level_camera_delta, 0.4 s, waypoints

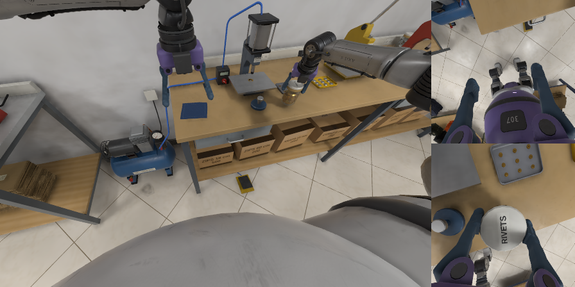R 367 403 623, 10 94 32, 95 0 -30, 71. L -71 238 325, 0 100 0, 97 0 25, 100. Camera 504, 0 80 59, 100 0 0

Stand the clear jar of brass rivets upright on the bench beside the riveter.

R520526512501504500528 L500500500
